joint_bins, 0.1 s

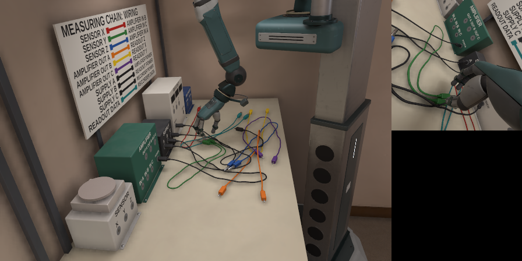R joints -49 74 128 -60 -19, 292 274 59, 19 -9 -98, 43 90 0, 29, tips 15 25 125, 24 68 126, 6 69 125. Torso joints 848. Base. Camera -381 1036 567, 62 -65 -44, -75 -66 -9

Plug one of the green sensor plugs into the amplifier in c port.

128 130 127 126 128 87 128 127 128 128 129 128 128 129 128 128 128 128 128
